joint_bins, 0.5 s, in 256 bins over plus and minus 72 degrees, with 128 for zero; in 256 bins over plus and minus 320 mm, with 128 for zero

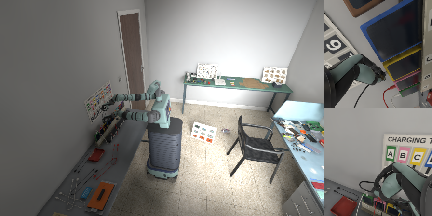R joints 103 -1 -38 49 61 -71 99, 593 260 1181, 6 71 -71, 100 0 8, 0, tips 15 32 91, 16 43 92, 6 37 54. L joints 92 16 -99 48 60 -111 79, 685 180 956, 10 95 -31, -99 5 -15, 1, tips 14 -32 105, 17 -45 106, 3 -45 105. Torso joints 236. Base. Camera -317 1488 2147, 18 -81 -55, -98 -21 -1

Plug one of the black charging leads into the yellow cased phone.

128 128 128 127 128 129 127 0 128 128 128 128 128 128 128 128 128 126 127 127 126 125 129 132 0 128 126 126 128 130 126 128 129 127 128 128 128 128
